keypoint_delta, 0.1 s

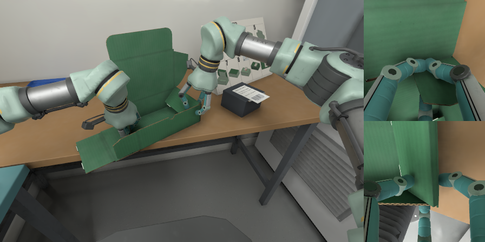R 43 338 504, -21 98 7, 98 21 1, 35, tips 0 -24 145, 25 15 146, -20 12 145. L -185 386 440, -9 92 39, -89 -25 38, 0, tips 0 8 147, 4 -1 145, -11 -3 144. Base. Camera 402, 0 62 78, 100 0 0

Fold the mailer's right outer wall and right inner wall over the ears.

R500504500507500502492497502t500500500i490493496m505500498 L500518502496502497504503493t500485492i484508490m514505492 B500500500
